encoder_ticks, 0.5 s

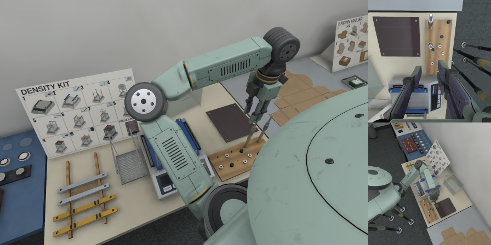R joints -8 118 62 110 53 104 -10, 425 -312 1062, 0 1 -100, -97 24 1, 34. Torso joints 604. Base. Camera 207 156 1542, 51 -40 -76, -60 -80 1
1954,3388,2752,3304,2650,3226,1940,34,604,0,0,2048

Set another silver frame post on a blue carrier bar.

2042,3352,2794,3290,2708,3214,1781,34,605,0,0,2048
